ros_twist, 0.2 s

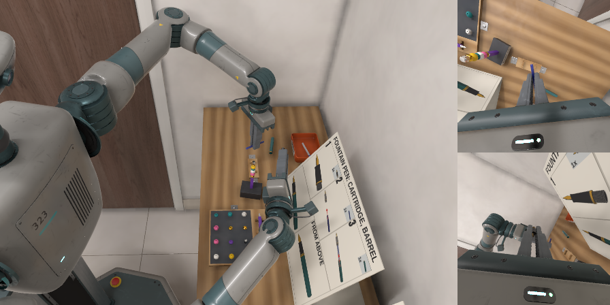R 541 390 226, -3 100 0, 28 1 -96, 9. L 445 532 110, 0 0 -100, -64 77 0, 6. Base. Camera 513 -307 978, -13 66 -74, 98 20 1

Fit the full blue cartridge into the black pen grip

right_twist: {linear: {x: 0.000, y: 0.000, z: 0.000}, angular: {x: 0.00, y: 0.00, z: 0.00}}
right_gripper: {position: 0.000}
left_twist: {linear: {x: 0.036, y: 0.004, z: 0.073}, angular: {x: -0.01, y: 0.00, z: -1.34}}
left_gripper: {position: 0.000}
cmd_vel: {linear: {x: 0.000, y: 0.000}, angular: {z: 0.00}}
